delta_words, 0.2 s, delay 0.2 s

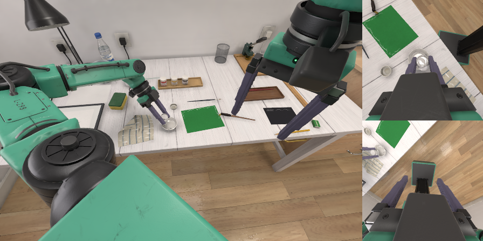R 147 217 163, 0 100 0, 78 0 -63, 80. L -70 493 377, 50 81 -29, -40 -9 -91, 31. Camera 555, 0 80 60, 100 0 0

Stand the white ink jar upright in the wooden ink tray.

R right 0 tipaway 0 L left 2 up 1 tipleft 16 close 9
